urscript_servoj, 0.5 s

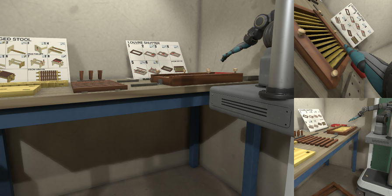R joints 112 58 97 125 -57 37 -4, 427 -145 890, 7 2 -100, 97 23 7, 24, tips 52 86 62, 22 119 83, 4 126 88. Torso joints 456. Base. Camera -389 582 893, 94 -29 -17, -30 -95 -2
servoj([1.9604, 1.0183, 1.6984, 2.1747, -0.9877, 0.6450, -0.0697])
rq_move(178)
set_thumb([0.052, 0.086, 0.062])
set_index([0.022, 0.119, 0.083])
set_middle([0.004, 0.126, 0.088])
set_torso([0.456])
set_base([0.000, 0.000, 0.0000])

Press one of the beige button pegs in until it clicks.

rq_move(255)
set_thumb([0.019, 0.038, 0.069])
set_index([0.014, 0.044, 0.105])
set_middle([0.005, 0.037, 0.066])
set_base([0.000, 0.000, 0.0005])
